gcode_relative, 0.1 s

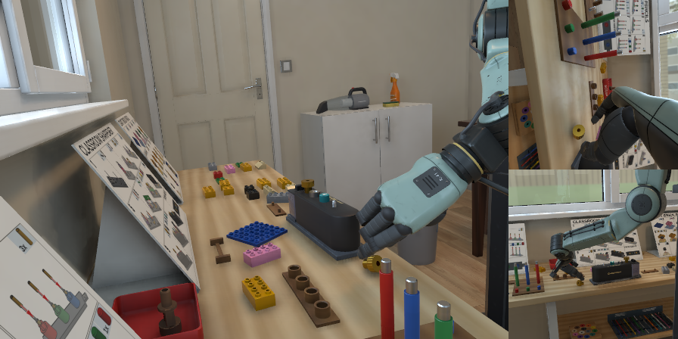R 524 84 51, 10 -66 -74, 99 15 0, 26, tips 19 24 149, 20 88 150, 8 52 89, -13 48 80. Base. Camera 955 542 325, -42 -88 -21, -89 45 -9

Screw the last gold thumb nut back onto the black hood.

G91 G1 X0.3 Y-0.1 Z-2.0 A-0.5 B-0.2 C0.0 S26.2
